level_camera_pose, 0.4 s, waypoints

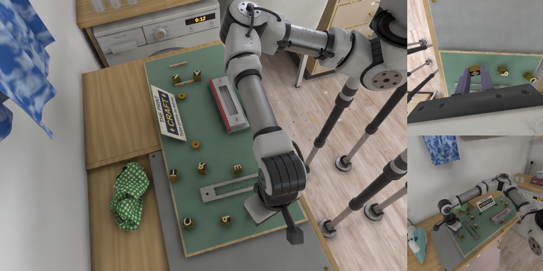R 96 660 192, 0 100 0, -86 0 -51, 22. Base. Camera 1624, -7 84 53, 100 8 0
R524665298500600500414500449022 B500500500

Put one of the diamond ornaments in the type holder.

R517662339500600500407500462018
